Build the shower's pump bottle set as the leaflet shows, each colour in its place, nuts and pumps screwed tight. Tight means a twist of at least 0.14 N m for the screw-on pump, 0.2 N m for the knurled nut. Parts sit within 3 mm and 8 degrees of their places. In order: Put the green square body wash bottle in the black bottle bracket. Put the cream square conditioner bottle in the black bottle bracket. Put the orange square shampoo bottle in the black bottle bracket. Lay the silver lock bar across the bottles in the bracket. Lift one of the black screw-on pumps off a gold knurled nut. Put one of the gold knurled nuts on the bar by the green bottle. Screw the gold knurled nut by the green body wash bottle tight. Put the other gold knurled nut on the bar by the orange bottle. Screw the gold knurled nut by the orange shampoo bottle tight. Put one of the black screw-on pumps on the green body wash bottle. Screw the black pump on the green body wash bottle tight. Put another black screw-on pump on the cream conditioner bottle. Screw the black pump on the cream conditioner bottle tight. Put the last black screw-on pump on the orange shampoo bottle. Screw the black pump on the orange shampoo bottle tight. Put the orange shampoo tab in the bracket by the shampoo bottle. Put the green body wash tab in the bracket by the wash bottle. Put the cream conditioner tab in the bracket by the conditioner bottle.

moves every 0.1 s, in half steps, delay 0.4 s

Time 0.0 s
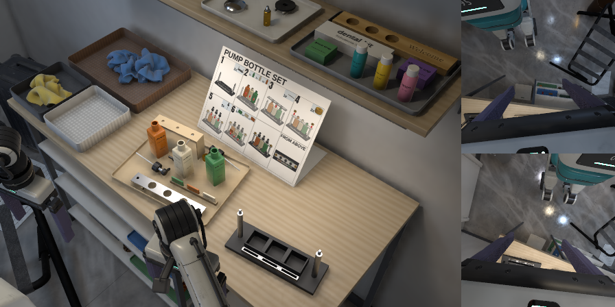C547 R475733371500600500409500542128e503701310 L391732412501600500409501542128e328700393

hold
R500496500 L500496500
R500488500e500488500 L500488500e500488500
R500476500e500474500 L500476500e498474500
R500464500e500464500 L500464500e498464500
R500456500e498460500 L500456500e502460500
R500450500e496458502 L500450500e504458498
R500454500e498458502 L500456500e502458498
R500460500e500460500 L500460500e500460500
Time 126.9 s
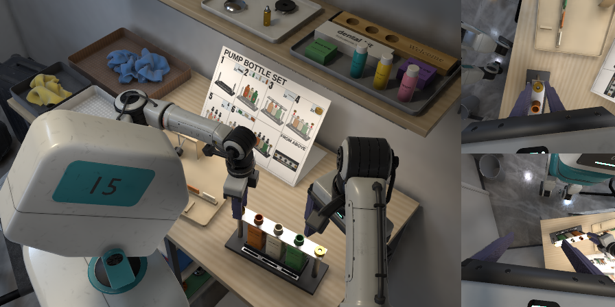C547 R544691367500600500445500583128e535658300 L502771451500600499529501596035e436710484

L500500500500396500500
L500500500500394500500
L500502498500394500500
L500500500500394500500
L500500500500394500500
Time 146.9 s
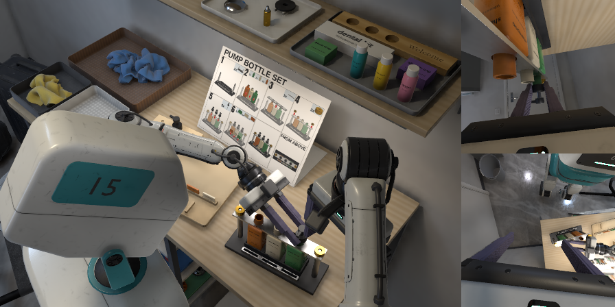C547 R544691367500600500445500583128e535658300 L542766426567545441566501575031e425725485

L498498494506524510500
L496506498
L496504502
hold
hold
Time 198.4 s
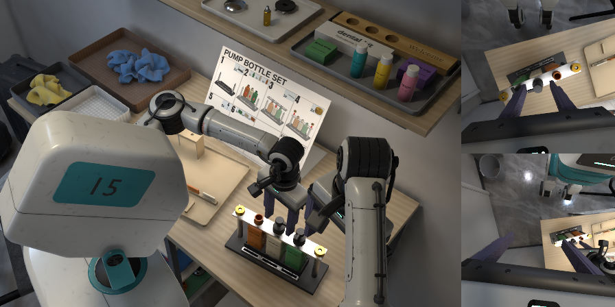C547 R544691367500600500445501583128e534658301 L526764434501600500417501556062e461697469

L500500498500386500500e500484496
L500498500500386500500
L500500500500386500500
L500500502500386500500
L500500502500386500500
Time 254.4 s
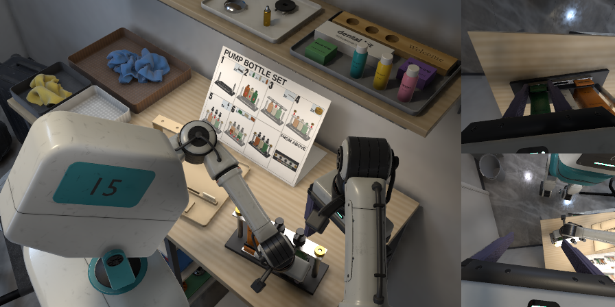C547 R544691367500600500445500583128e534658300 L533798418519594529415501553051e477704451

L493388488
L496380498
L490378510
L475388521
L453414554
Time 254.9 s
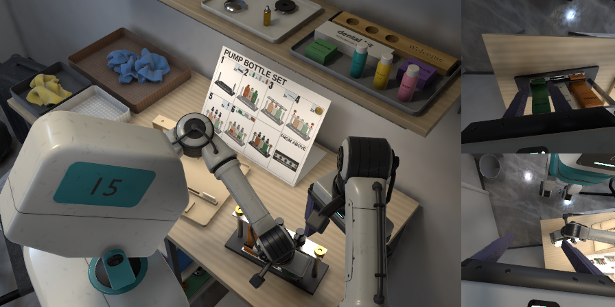C547 R544691367500600500445500583128e534658300 L532782415520594528415502553051e476695451

L432442585
L419472598
L415494598500500502503e396498575
L411504598e389506567
L409506598
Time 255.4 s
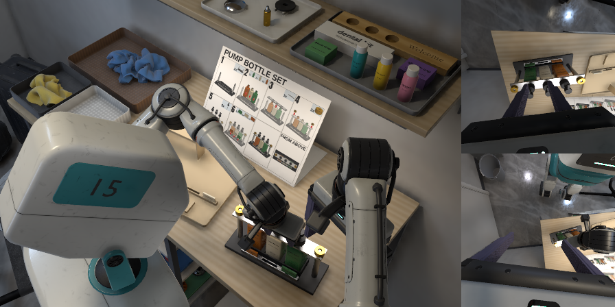C547 R544691367500600500445500583128e534658300 L522755426520594528415502553051e461682463

L411510596502498502495
L413514594
L413520592
L412534588500498502505
L422562574e390552505
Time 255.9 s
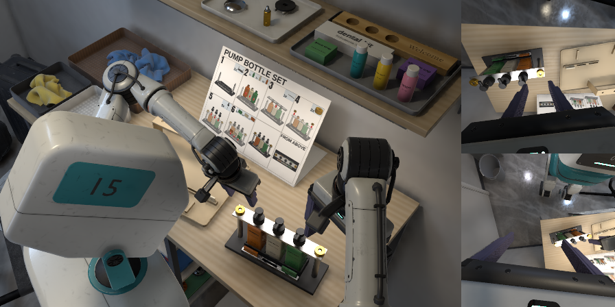C547 R544691367500600500445500583128e534658300 L499755454520594528415502553054e428685482

L439588557
L464606536
L483612517
L494592508
L498566504
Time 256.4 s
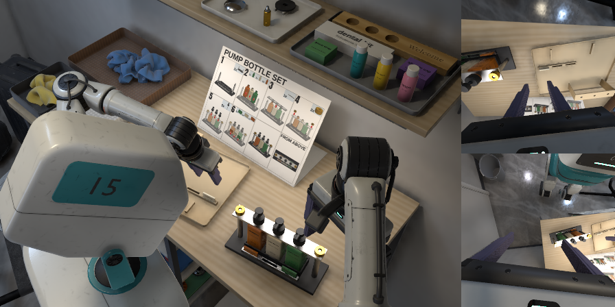C547 R544691367500600500445500583128e534658300 L477768476520594528415502553049e397700486

L504548506
L506536510
L504520508
L504508504
hold
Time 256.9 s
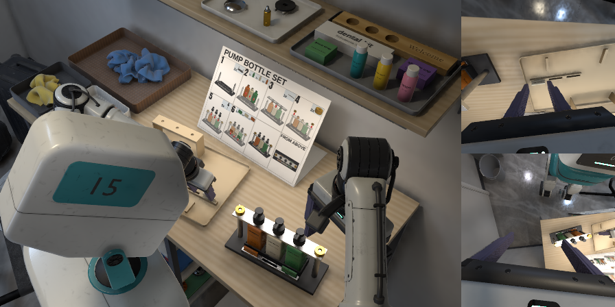C547 R544691367500600500445500583128e534658300 L475791479519594529415501552049e397707486

hold
hold
hold
hold
L504522506e514498501
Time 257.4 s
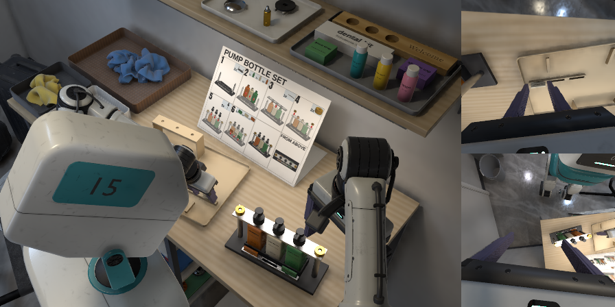C547 R544691367500600500445500583128e534658300 L476794480519594529415501553049e398708487

L506542510
L506532508
L502516504
hold
hold
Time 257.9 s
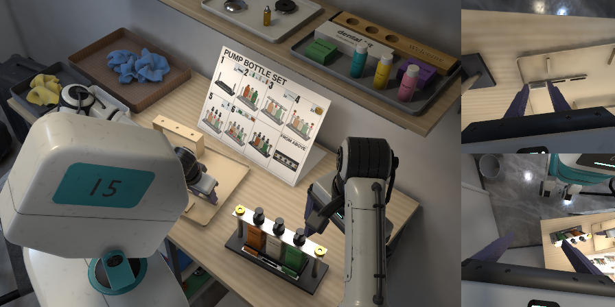C547 R544691367500600500445500583128e534658301 L477797481519594529415501553049e399707487

L500500500502502500485
hold
L500500500500500500500
hold
L500500500
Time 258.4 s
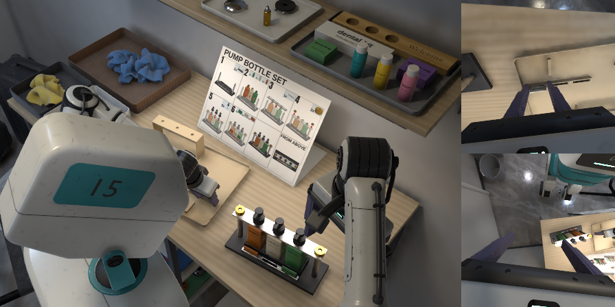C547 R544691367500600500445500583128e534659301 L477801482519594529415501553049e401709487

hold
hold
hold
L502456502
L504410502
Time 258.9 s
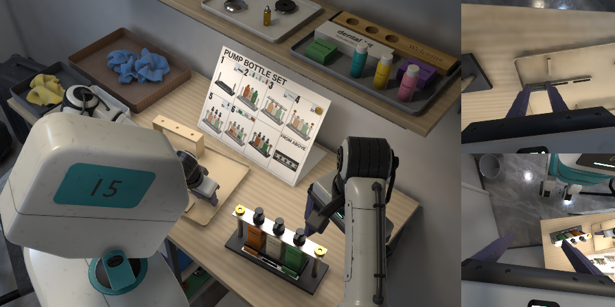C547 R544691367500600500445500583128e534659301 L477801482519594529415501553043e401709487

L504384494
L505376484
L516382467502500500500e522454497
L529396447504500500500
L548420424508500502500
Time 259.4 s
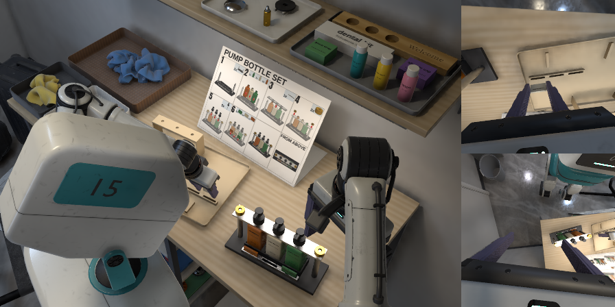C547 R544691367500600500445500583128e534659301 L478788482520594529415501553043e398706486

L561444407510500502500
L567462399510500500500e639436475
L567472399508500498500e636444458
L563478397508502498500e631454446
L561480395508502498500e625462432
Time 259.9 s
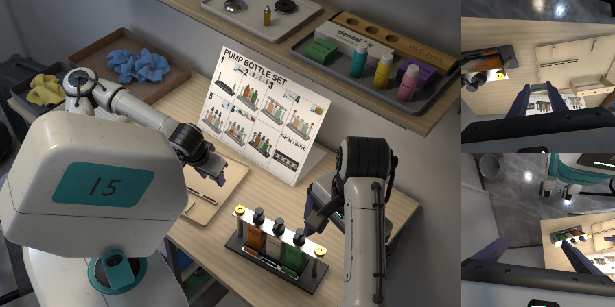C547 R544691367500600500445501583128e534658300 L487759464519592535415498553043e416690485

L563482397508502498500e618470418
L563488401508502500500
L556512409508500500500
L546544422506500498500
L528584451504502498500
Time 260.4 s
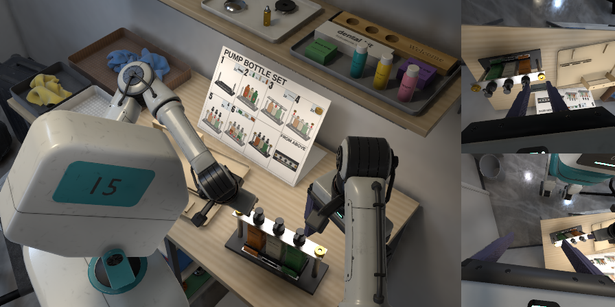C547 R544691367500600499445501583128e534658300 L505752435519588543415493552043e452677467

L513614479
L506624500498502498500
L505614514
L513582527
L520550533
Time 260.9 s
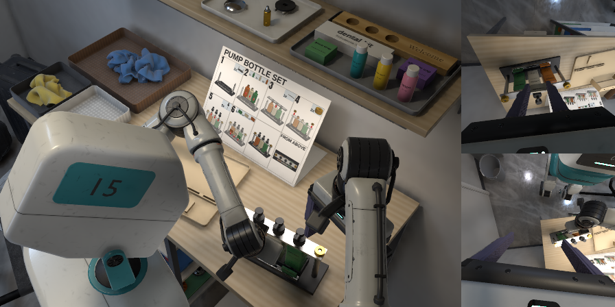C547 R544691367500600500445501583128e534658300 L515765418519586548415489552043e471681450

L515536523
L508532506
L504520498
hold
hold
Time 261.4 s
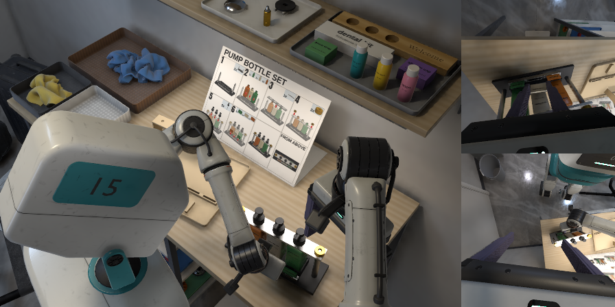C547 R544691367500600500445500583128e534658300 L519788423520586547415491552043e476695450

L500500502
hold
hold
hold
L506508504500500502500
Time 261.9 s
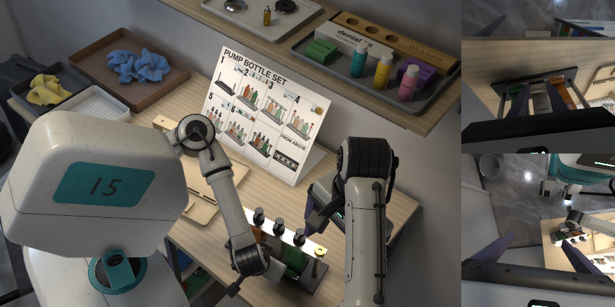C547 R544691367500600500445500583128e534658300 L519792424520586547415491552043e477698450

L510514508
L506514506
L502510502
L502506498
L502504494
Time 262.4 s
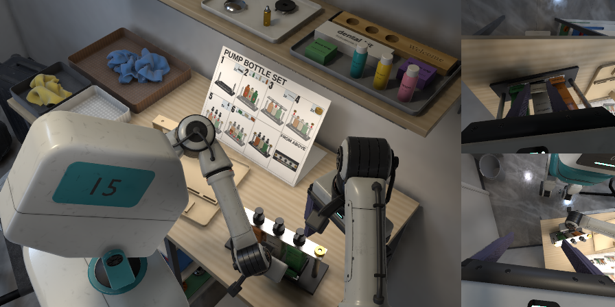C547 R544691367500600500445500583128e534658300 L520794425519586547415490552043e477699450

L500504492
L500504490498500502500
L500504490492500502500
L502504492486500499500
L502506494482502499500
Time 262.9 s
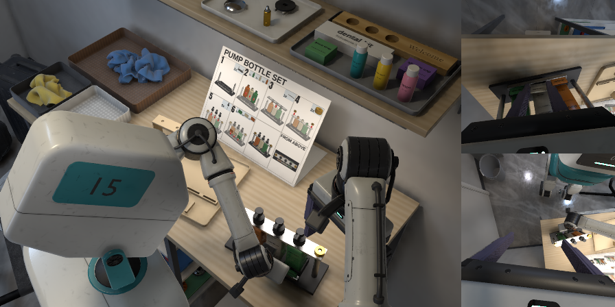C547 R544691367500600500445500583128e534658300 L521795424519586548415490552043e478700450

L502508496478504499500
L500508498476502499500
L502508500478500501500
L502510498
L502512498496500500500
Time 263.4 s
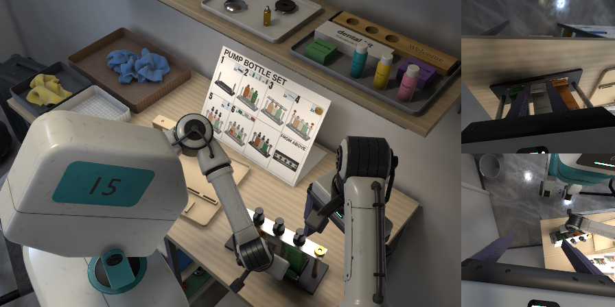C547 R544691368500600500445501583128e534658300 L521796424518590540415494553043e476701453

hold
hold
hold
L502502498498502500514
L502502498498502500508
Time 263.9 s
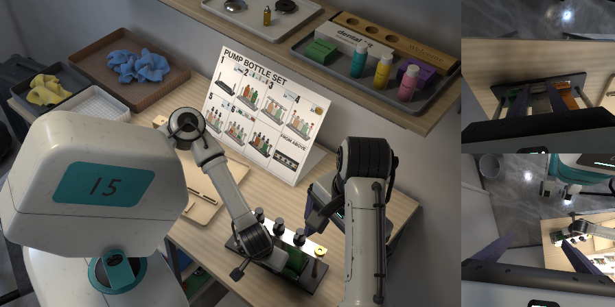C547 R544691367500600500445500583128e534658300 L521798425518594529415500553043e471703460

hold
hold
hold
hold
hold
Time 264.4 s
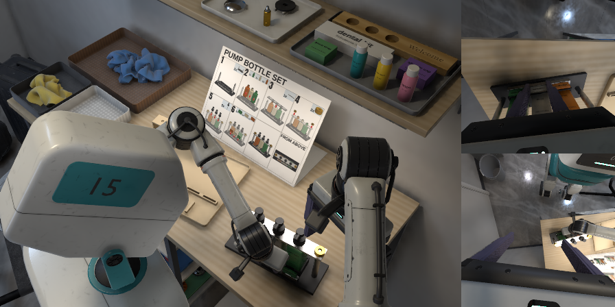C547 R544691367500600500445501583128e534658300 L521798425518594529416500554044e470703460

hold
L492470490
L485438475e498456492
L476426461
L467426446
